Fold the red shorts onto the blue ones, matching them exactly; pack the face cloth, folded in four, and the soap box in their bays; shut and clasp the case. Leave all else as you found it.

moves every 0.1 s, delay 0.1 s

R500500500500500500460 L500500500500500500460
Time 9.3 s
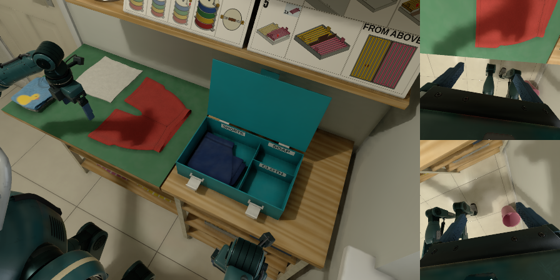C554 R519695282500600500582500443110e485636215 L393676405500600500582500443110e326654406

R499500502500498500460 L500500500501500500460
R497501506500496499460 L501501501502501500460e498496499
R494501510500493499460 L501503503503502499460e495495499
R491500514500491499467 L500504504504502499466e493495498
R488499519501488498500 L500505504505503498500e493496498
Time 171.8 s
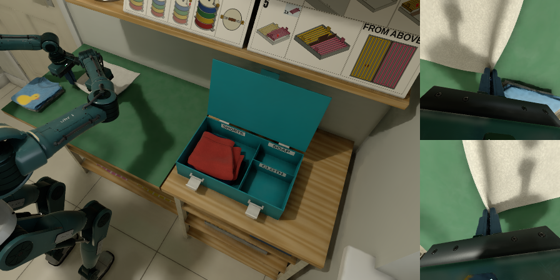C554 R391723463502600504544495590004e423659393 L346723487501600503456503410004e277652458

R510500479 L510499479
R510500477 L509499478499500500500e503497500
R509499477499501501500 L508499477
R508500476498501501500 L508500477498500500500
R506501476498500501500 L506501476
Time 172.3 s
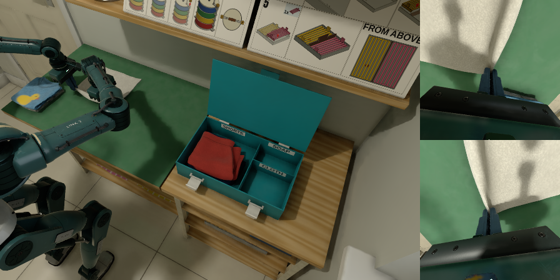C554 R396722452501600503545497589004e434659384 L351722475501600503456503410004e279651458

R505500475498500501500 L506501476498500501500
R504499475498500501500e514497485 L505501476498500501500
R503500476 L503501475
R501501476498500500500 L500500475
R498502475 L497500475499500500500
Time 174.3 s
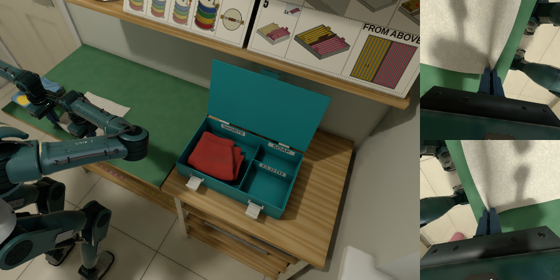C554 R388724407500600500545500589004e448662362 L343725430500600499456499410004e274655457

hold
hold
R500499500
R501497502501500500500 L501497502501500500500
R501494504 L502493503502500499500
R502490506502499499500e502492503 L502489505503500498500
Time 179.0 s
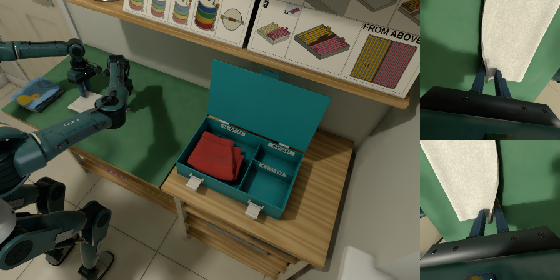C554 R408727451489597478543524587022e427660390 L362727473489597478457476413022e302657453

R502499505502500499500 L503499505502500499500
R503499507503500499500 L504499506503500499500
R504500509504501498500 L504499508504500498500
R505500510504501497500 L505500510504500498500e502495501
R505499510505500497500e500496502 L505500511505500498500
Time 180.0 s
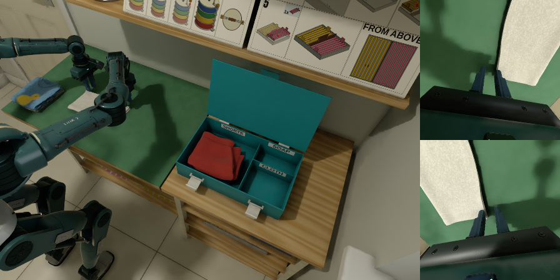C554 R412725459497600494545507589022e428658390 L367725482497600493456493411022e302654454

R500490499503500499500 L501489499
R500490499502500499500 L500489499502500499500
R501489499502500499500 L501490499502500499500
R501489499 L500490499502500499500
R500491498501500499500 L500491499502500499500
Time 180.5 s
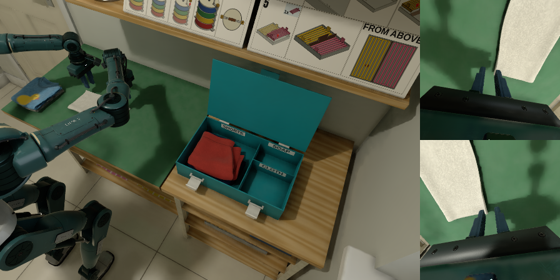C554 R412719459499600498545502589022e431655388 L367719481499600498455497411022e299651456

R500493499501500499500 L500492500
R500494500 L500494500
R500496500501500500500 L500496500501500500500
R500498500
hold
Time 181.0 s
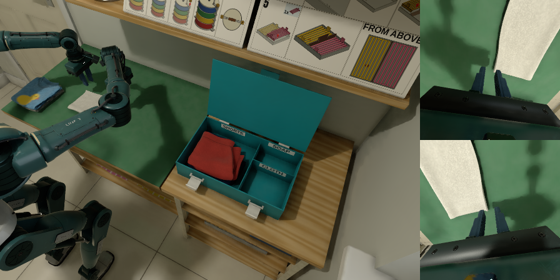C554 R412716459500600500545500589022e433654387 L367716481499600500456500410022e298649456

hold
hold
R499500499500502500518 L497498499
R499500498500505500500 L494496497
R499500497500508500500 L490493497499499499500
R500500496500511501500 L487492496
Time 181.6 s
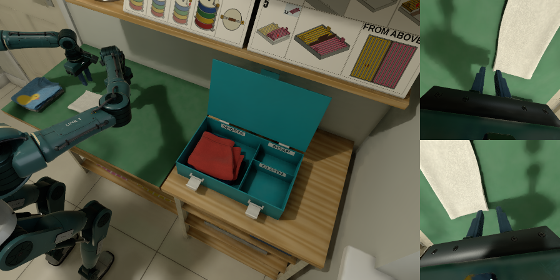C554 R412716458500600500548500588033e433654387 L366716481499600500456500410022e296649457

R499500495500514501500 L484490496499499499500
R499500495500516501500 L482489495499499499500
R498500495500517501500 L481488494499499499500
R499500495500517501500e504499496 L481488494499498499500e477491503
R499501495500517501500e504499496 L481488494
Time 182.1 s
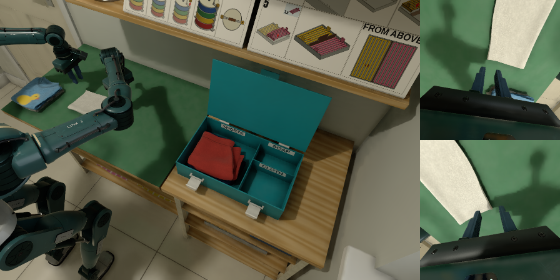C554 R411716456498600500571501571040e436655384 L356710478502600499458499409022e282645459

R498501495500517501500 L481489495499499499500
R497500495500516501500 L481490495499499499500
R498499495500516501500 L481489495499499499500
R499500494500517501500 L481489495499499499500
R499501494499517501500 L480489495499499499500
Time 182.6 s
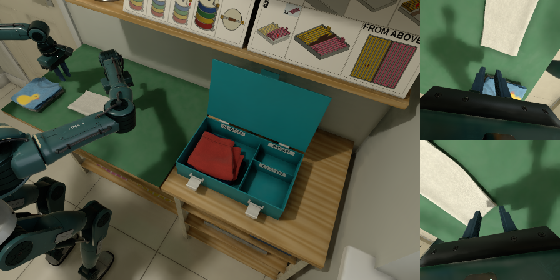C554 R411716453497600501589502546040e438656381 L346704475504600498460499408022e270642459

R498500495500517501500 L480489495499499499500
R498500495500517501500 L480489495499498499500
R499500495500516501500 L481489494
R498500495500516502500 L482489494500499499500
R498500495500517502500e504499495 L482488495499499499500
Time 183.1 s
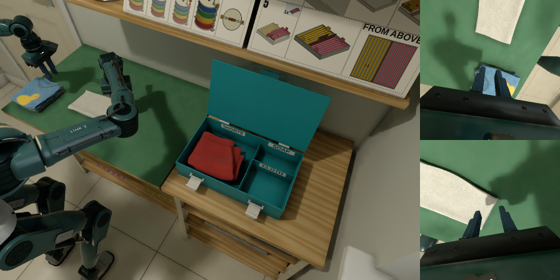C554 R410716450495600502599504516040e440657379 L336698472506600497462499408022e258640457

R499500494500517501500 L482488495499499499500
R498501495500516501500 L480489495499498499500
R497503494499516501500 L478491495499498499500
R496505493499517502500 L477491495498497499500
R496507491499517502500 L476491495498496498500
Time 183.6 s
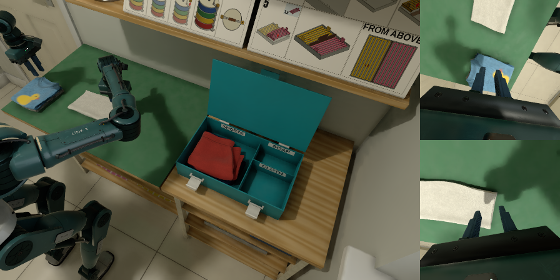C554 R409717447494600503599507485040e441658376 L325692469508600496465499406022e247638453

R495508490499517502500 L474491495499496498500
R495508491500516502500 L474492494499496498500
R496510493500513502500 L476494494498497499500
R497511495500509502500 L480496496498498499500
R499512498500505501500 L484497497
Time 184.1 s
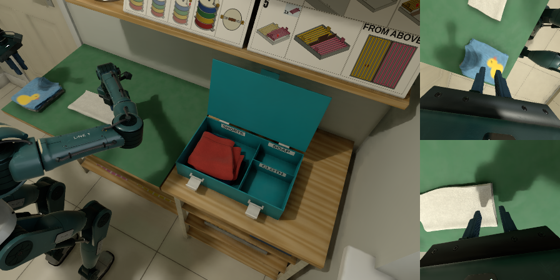C554 R406722443491600504591510459040e443662372 L312688466512599494471497404022e234638445

R500513499 L488499497
L494500498
R500503500
hold
hold
hold
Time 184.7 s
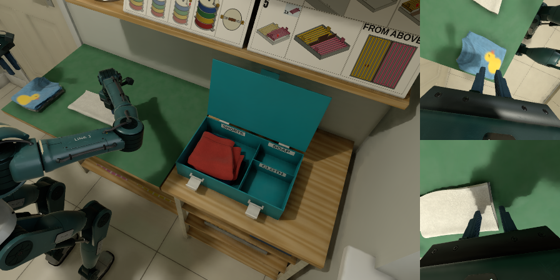C554 R406726442491599505589510456040e442664372 L308688465512599493471497404022e231638443

R500501500
R500503500
R500504500
R500504500
R499503500
R499503500
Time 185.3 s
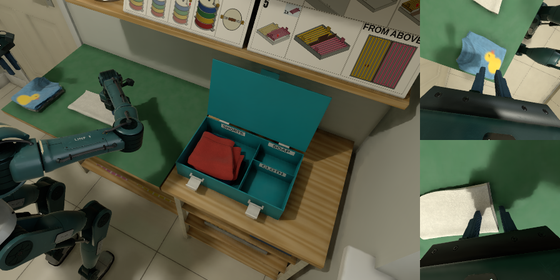C554 R406728442491599505589510456040e442664372 L308688465512599493471497404022e231638443

R499503500
R500503501
R500503501
R500504500
R500504500
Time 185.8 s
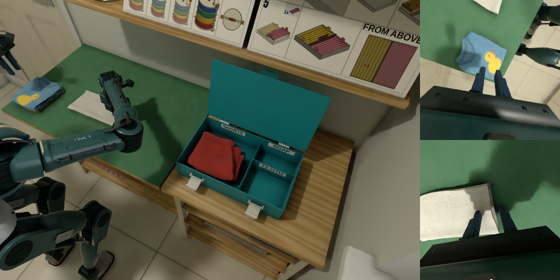C554 R406729442491599505589510456040e442665372 L308687465512599493471497404022e231638443

R500504500
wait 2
R500503500499500500497
R499503500
hold
R500503500500500499497 L500500500
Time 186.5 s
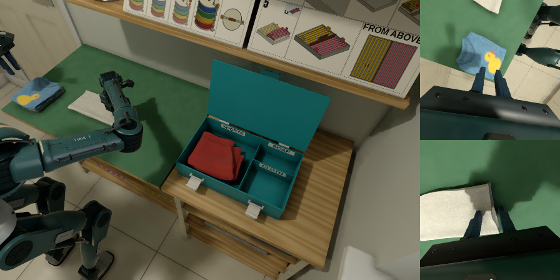C554 R406729443490599504589511456037e442665372 L308688465512599493471497404022e231638443

hold
R501503499500501499497
hold
R502504499499500500497
hold
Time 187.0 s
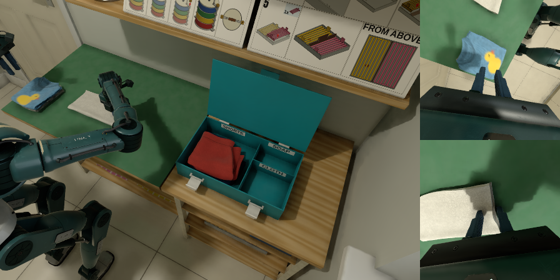C554 R405729443491599505589511456031e442665372 L308688465512599493471497404022e231638443

R503504499499500499497
hold
R503504498499501499497
hold
R504504498499500499497
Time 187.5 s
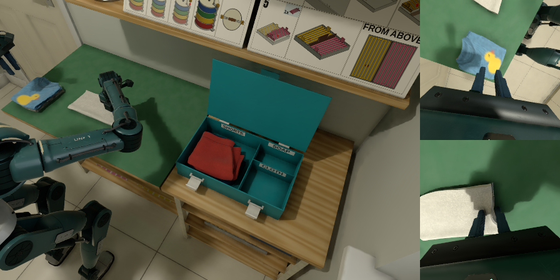C554 R405729443490599505589511456024e441665372 L308688465513599493471497404022e231638443

hold
R504505498499501499497
hold
R504504498499500498497
hold
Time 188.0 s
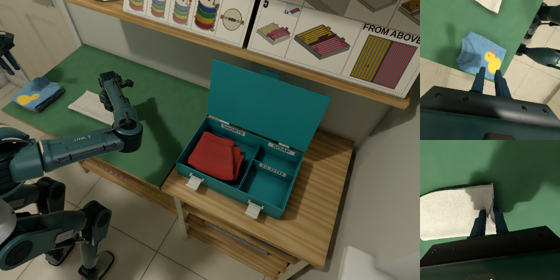C554 R405729443489599505589512456017e441665372 L308687465513599493471497404022e231638443

R504505498499500499497
R504505498499501499500
R504505497499501499497
hold
R504504497498500498497
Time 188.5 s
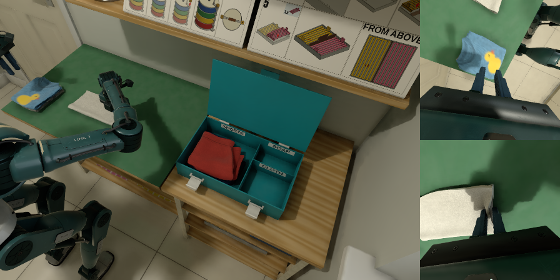C554 R405729443489599506589512457013e441666372 L308688465513599493471497404022e231638443

hold
R504505498499501499497
R504505498499501499500
hold
R503505498
